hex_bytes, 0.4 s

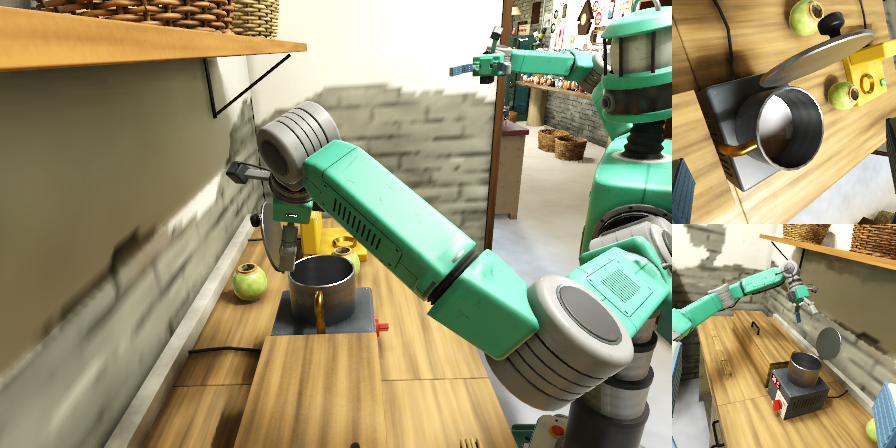R 355 73 1139, -50 7 -86, -87 1 50, 116. L -88 260 628, -18 76 63, 9 -62 78, 116. Base. Camera 1476, -2 38 93, 100 6 0

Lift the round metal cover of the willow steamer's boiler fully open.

7FD8027F68008008000004E18257829DA9AC8E3013800800800
